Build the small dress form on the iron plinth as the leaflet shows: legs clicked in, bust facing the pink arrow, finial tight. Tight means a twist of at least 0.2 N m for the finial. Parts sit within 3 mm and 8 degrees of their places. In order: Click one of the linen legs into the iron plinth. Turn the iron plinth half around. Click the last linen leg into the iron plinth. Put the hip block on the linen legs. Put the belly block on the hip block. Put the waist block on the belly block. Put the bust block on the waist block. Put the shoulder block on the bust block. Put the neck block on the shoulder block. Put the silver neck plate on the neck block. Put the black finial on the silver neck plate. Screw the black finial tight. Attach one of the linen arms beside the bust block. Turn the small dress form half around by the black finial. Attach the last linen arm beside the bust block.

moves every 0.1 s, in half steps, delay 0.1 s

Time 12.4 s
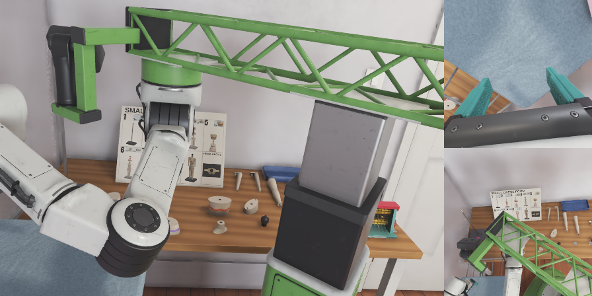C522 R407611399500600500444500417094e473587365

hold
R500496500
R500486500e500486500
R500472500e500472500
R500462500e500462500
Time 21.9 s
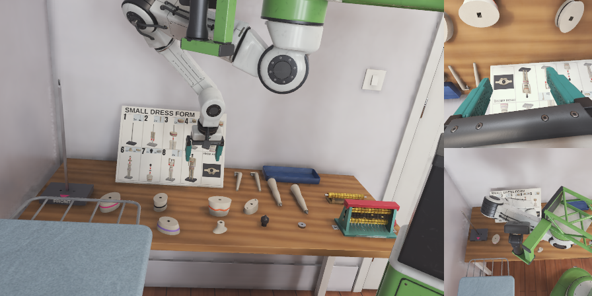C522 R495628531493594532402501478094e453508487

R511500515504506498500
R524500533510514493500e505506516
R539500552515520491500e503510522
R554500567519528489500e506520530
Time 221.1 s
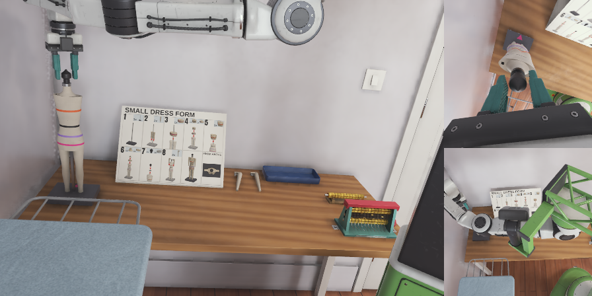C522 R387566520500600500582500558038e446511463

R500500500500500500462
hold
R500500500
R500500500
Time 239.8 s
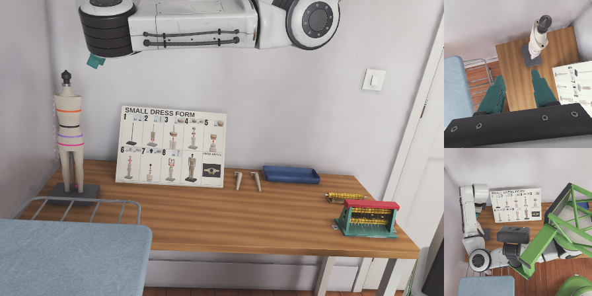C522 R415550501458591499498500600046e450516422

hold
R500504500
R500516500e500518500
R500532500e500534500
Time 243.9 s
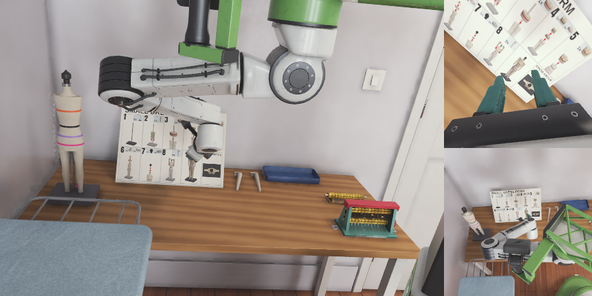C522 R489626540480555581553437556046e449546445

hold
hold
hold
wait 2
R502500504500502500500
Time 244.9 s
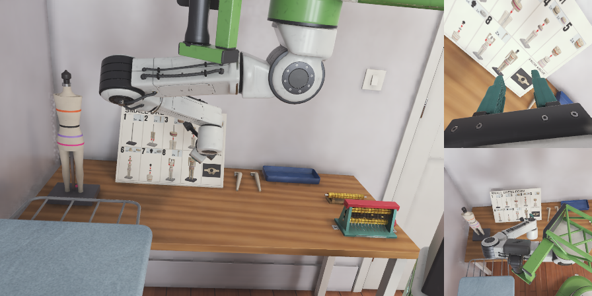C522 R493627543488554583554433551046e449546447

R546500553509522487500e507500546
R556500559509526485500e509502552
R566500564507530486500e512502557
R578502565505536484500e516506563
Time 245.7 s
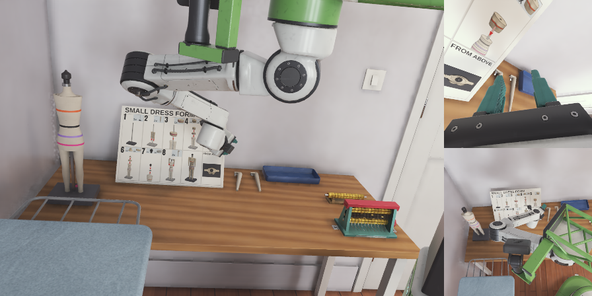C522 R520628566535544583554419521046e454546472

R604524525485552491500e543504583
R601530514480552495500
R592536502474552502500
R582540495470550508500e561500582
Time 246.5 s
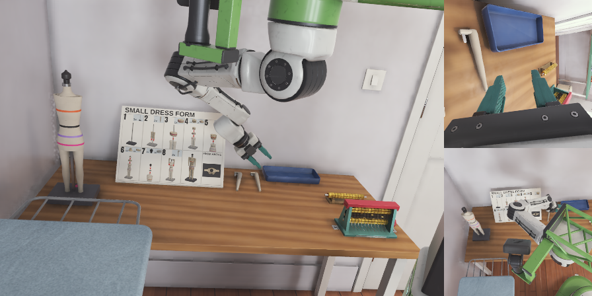C522 R557642570574564519564424508046e477548506

R513534487466530536500e576500555
R503528490469526540500e577500551
R494520494473520544500e575498545
R490514499479516543500e571502540
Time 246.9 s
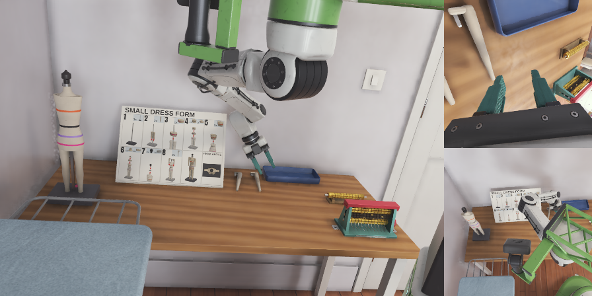C522 R561651567552584483586449507046e493549518

R486506503483512541500e566504534
R484500505484508539500e562498526
R484496507488506537500e558502524
R488494507490506533500e551502517
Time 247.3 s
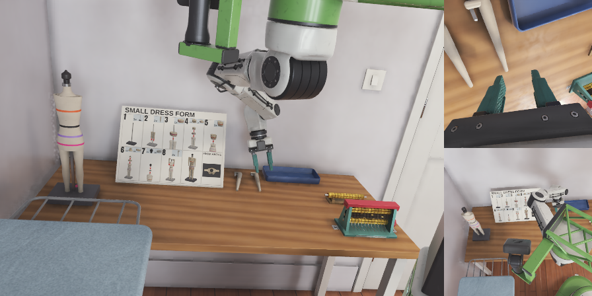C522 R557652568523592468597477505046e507549525

R490490507492504529500e543502511
R492490505495502522500e533500510
R492494503497502516500e522500507
R496496502499502510500e514500503
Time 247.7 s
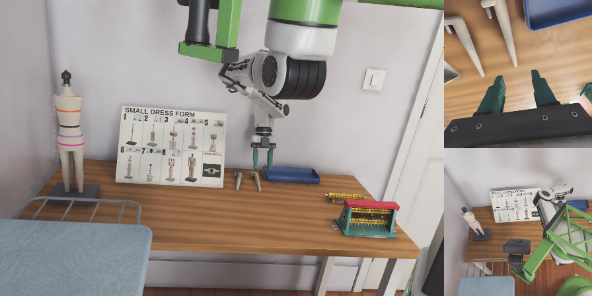C522 R556650570506593463600495503046e516549528

R498496502500500506500
hold
hold
R500510500500500500490
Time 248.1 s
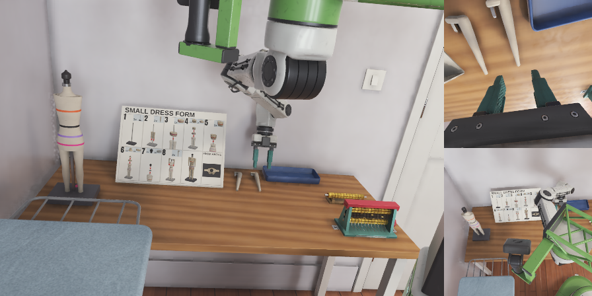C522 R555650570501593463600500503046e518549529

R500524500
R500542500
R500554502
R500562502
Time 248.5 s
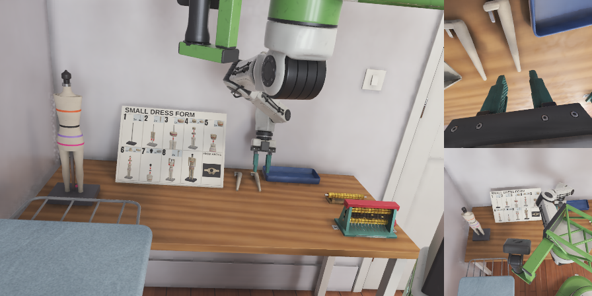C522 R555656570501593463600500503036e521553528

R498558502500500500500
R498546500
R500534500
R500520500
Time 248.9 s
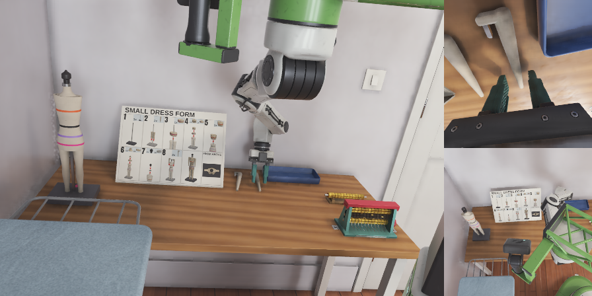C522 R554667570501593462600500503036e528563526

R500510500
hold
hold
R500500500500500500464
R500500500
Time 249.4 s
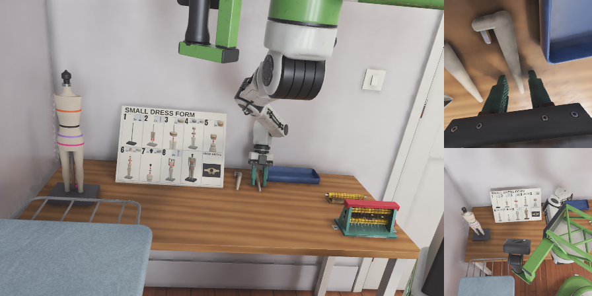C522 R555670570501593463600500503036e531566526

hold
hold
hold
hold
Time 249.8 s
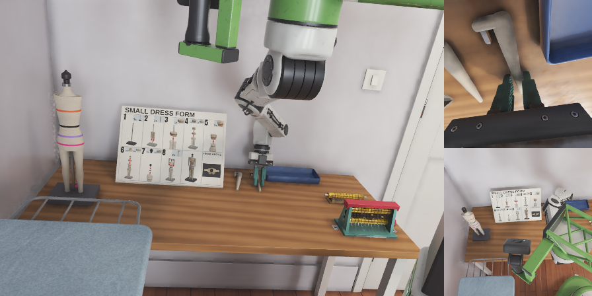C522 R555670570501593463600500503019e531566526

hold
hold
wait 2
Re492506497
Re485516491
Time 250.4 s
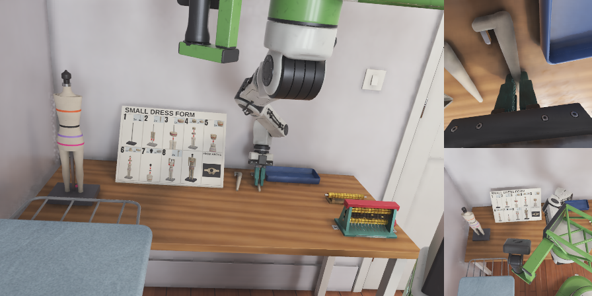C522 R555670570501593463600500503011e531566526

R500500500e485524487
Re489528485
Re491528485
Re493528484
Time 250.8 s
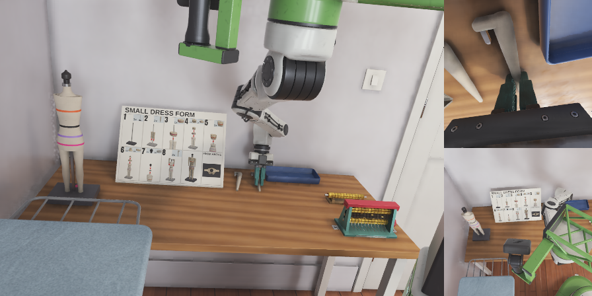C522 R555670570501593463600500503011e528571523

Re497528482
Re501530480
R500494500
R500482500
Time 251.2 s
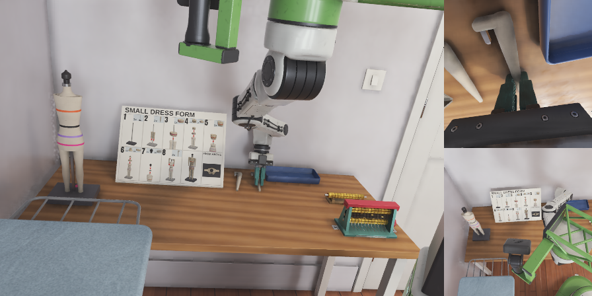C522 R555670571501593463600500503011e528577520

R498462500
R498446498
R490432497504498500500e433486490
R475424492508498499500
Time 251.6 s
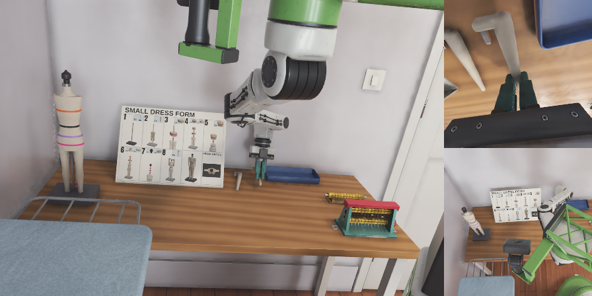C522 R554661570501593463600500503011e521575520

R453426485514500499500
R432434478522500501500
R412442472528498502500
R400446466532498502500
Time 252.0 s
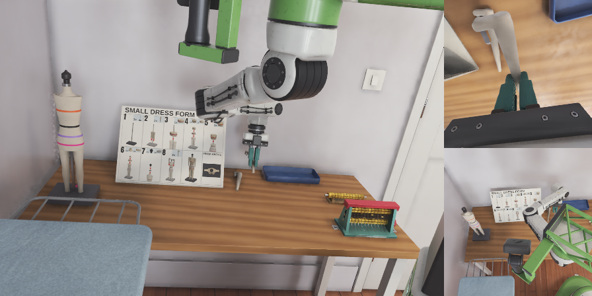C522 R543646567501597477600500504011e499572513

R396448465534498500500
R396448465536498502500
R394446467536498502500
R394446467536498502500
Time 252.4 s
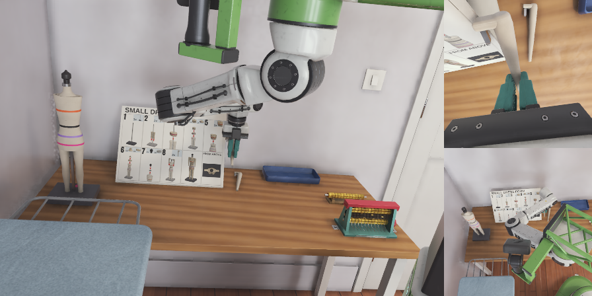C522 R520634560500600504600500506011e473569491

R394446467536498502500
R394444467536498504500e449498365
R394444467536498504500
R394444467536498502500
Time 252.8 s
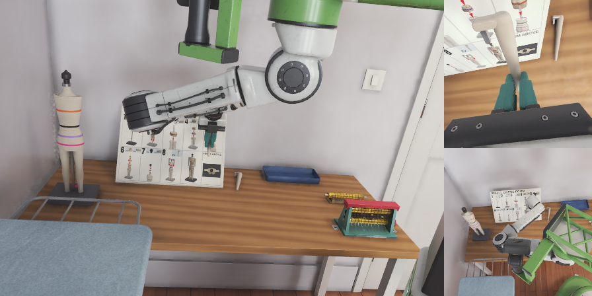C522 R497622552498595531600500507011e458568463

R394444465536498502500
R394442465536498504500
R394442467536498504500
R394440467536498504500
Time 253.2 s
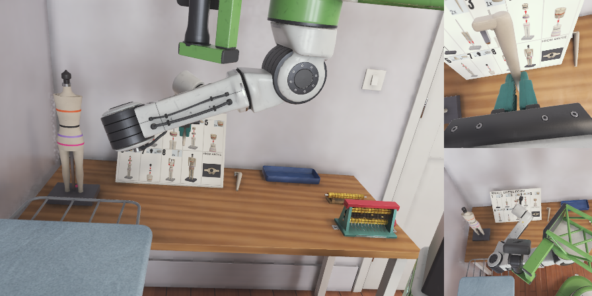C522 R474610545495584555600500508011e455568434

R394444465536498504500
R393450463534498504500e526494406
R396460465530498502500e525496426
R399470464526498502500e526504440
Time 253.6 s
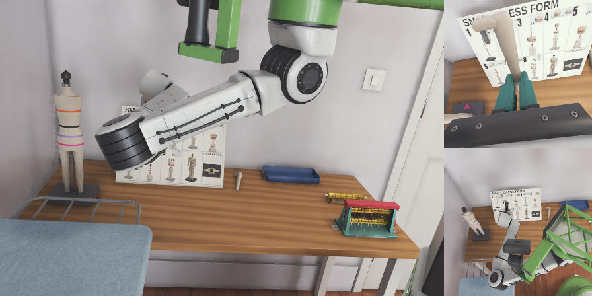C522 R451599537493567574600500510011e460567411

R403484464524498502500e521498453
R405494464520498503500e512482461
R406498466518498503500e502470472
R408500466518498503500
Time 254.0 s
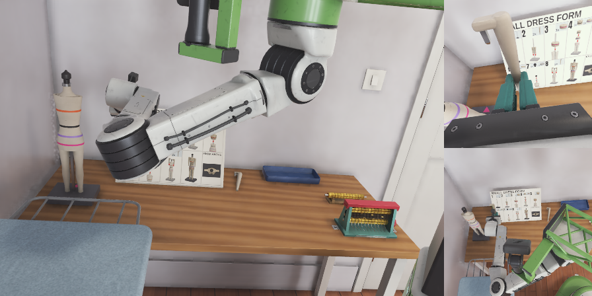C522 R431596530491553584599500511011e464565400

R412500466516498501500
R422500471514498501500
R440500478510500501500
R461500484506500502500
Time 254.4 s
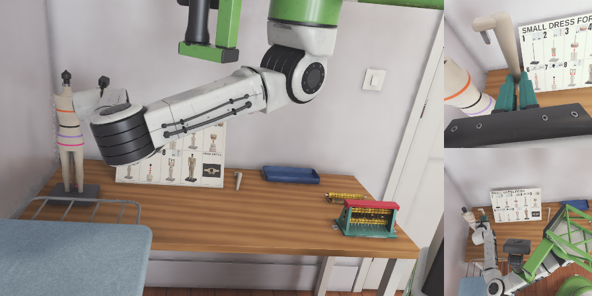C522 R414596524489544589599500512011e462558397

R480500493
R494500498502500500500
hold
hold
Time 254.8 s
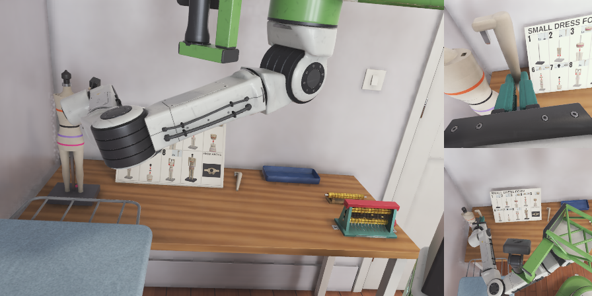C522 R409596522489541591599500512011e462559398

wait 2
R496498498
R492498499
R484500497500502498500
R478500495500504498500
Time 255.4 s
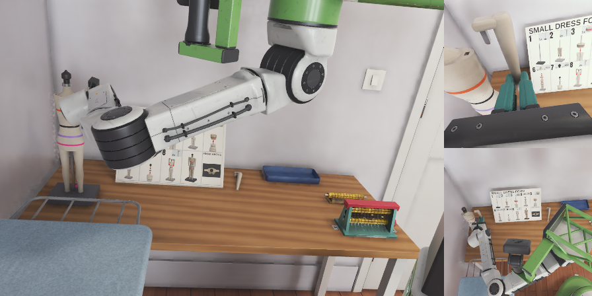C522 R408596521489540591599500512011e463560398

R474500496500504498500
R476500496500504496500
R482500497
R490500499
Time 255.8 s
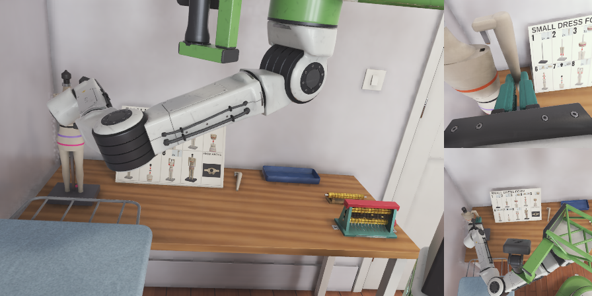C522 R403596521492541591600498510011e462562401

R496498500
hold
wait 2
R500502500
R498506500
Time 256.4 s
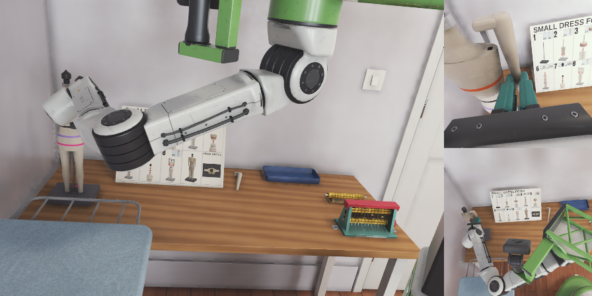C522 R401596520493541591600497509011e461562402

R496508502
R496508502
R498508500
R500510500500500502500
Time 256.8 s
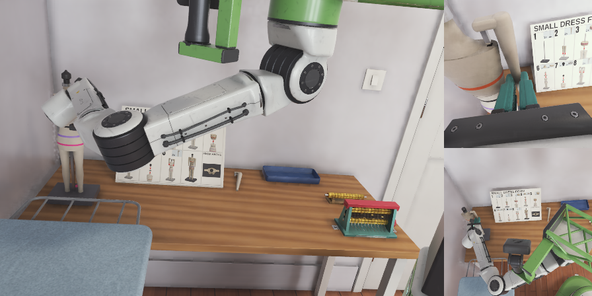C522 R401597521493541591600497509011e461564403

R498510500
R498510500498500504500
R498510498
R498510500500500502500
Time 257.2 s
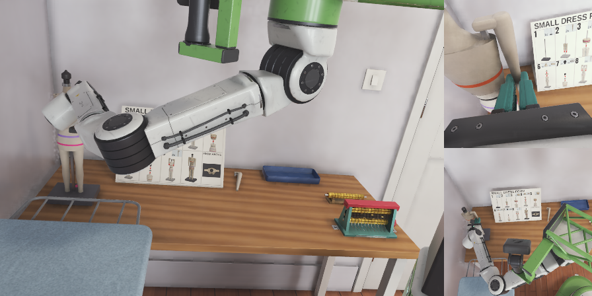C522 R400600521492541591600499509011e462565404

R500512500
R500510500
hold
R500500500
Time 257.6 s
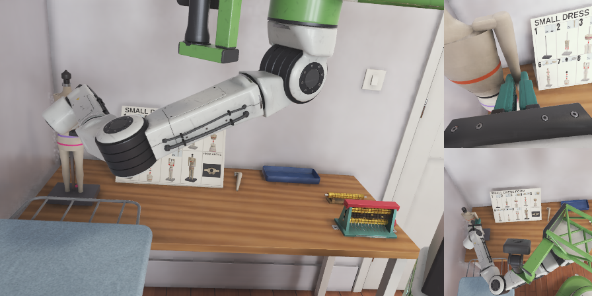C522 R400602521492541591600500509011e462566404

hold
R500500498
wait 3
R500500500500500500514
R500500498500500500507
hold
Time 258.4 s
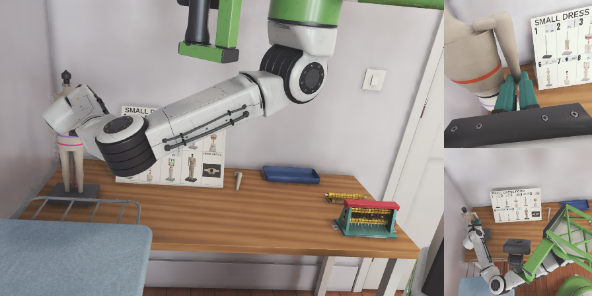C522 R400602521492541591600500509011e462566404

R500498500
R500498500
R502498494
R505498484
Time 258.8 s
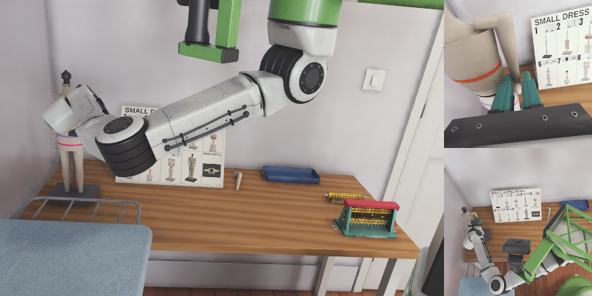C522 R400602520492541591600500509018e462566404

R508498471
R512498461
R511492453498496500500
R507484455496490500527
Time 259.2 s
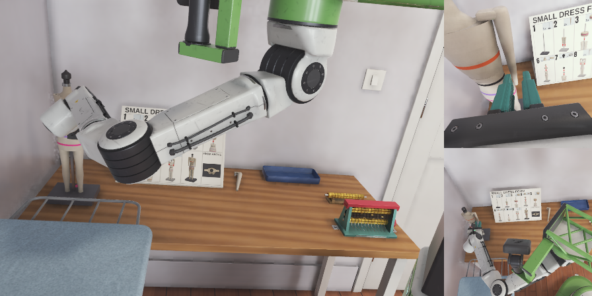C522 R402602513492541591600500509018e465567399

R498470468492480499500
R493460480490474497500e494424464
R493452492490472497500e499454478
R492452501490470497500e506506494
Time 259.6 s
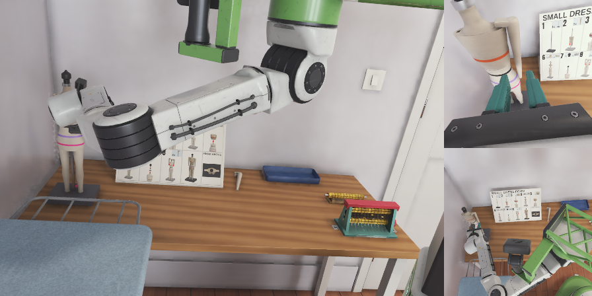C522 R401595507479547586597500524033e466556390

R488452507490470497500e507540510
R484448507490466497500e501540520
R480432507486456493500e484516535
R476416506483446489500e465482548
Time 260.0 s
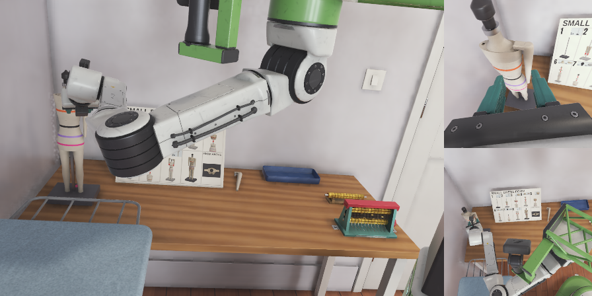C522 R398584508461555574589500547045e467559391

R476410508483442487500e450450561
R478408507483440485500e444424570
R480412507485440483500e447414578
R482420505487440481500e454428591
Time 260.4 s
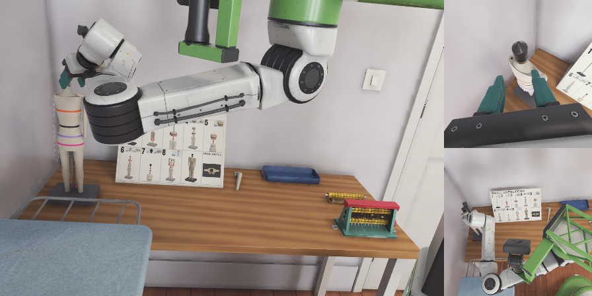C522 R394565509442567545561500579045e457550403

R486438505489442481500e462450601
R490458507491442479500e473466602
R492478505495440478500e480472597
R494494504496442476500e487462583
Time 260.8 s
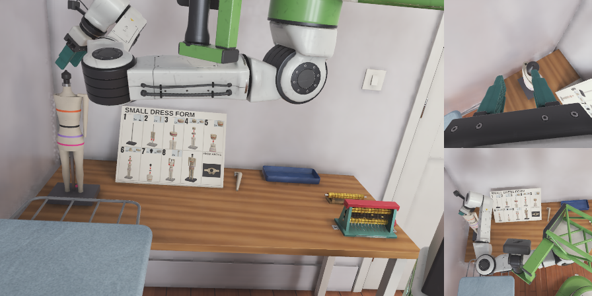C522 R391553510440578514523499597045e449539423

R496502504498442476500e492434567
R498502504498442476500e498416560
R498500504503442478500e504416556
R498502506507442480500e508424558
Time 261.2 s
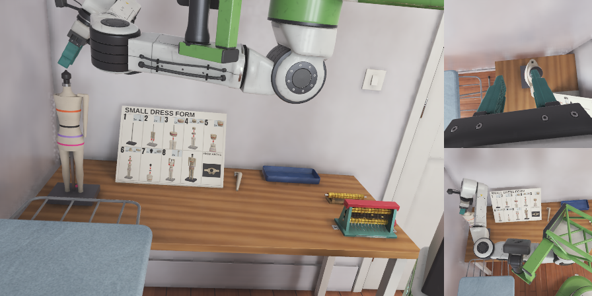C522 R390553511453588490479500598045e447526438

R498500506509442479500e512438557
R499500508511442479500e514450561
R499500510513442481500e514468559
R497500512515442485500e512488557
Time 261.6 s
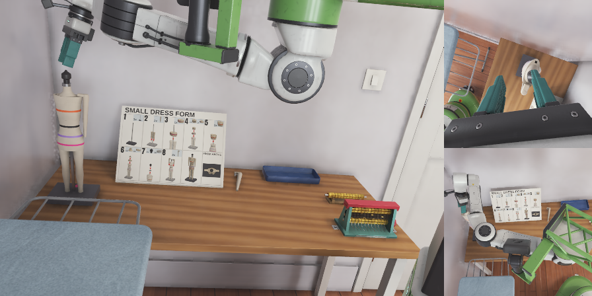C522 R389554513474595480440500580045e450513451

R497502514517442487500
R497504514519444487500
R495504516519444489500
R493506516519444491500
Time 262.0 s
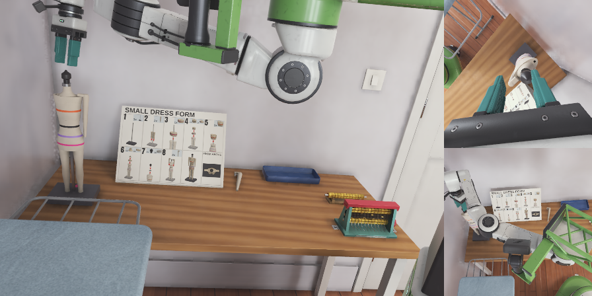C522 R388555516492599486412500547045e452512462

R493508516518450495500
R493508514516458497500
R495504510512470497500
R496502506508480499500
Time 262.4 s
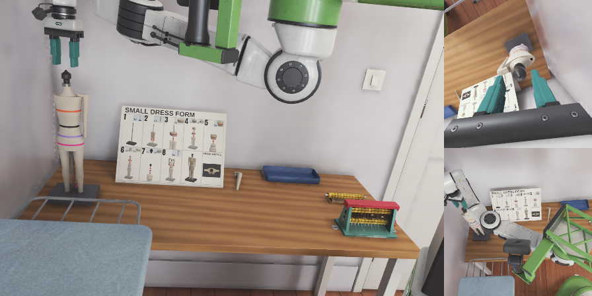C522 R387556519499600497401500514045e453513468

R498500504504490500500
hold
hold
hold
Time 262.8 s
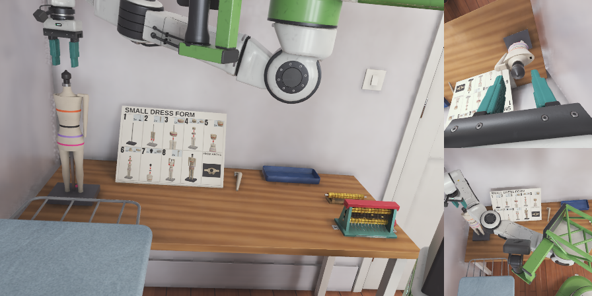C522 R386556520500600500400500507045e453514468

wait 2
R500508498
R500520500
R500534500
R502544500
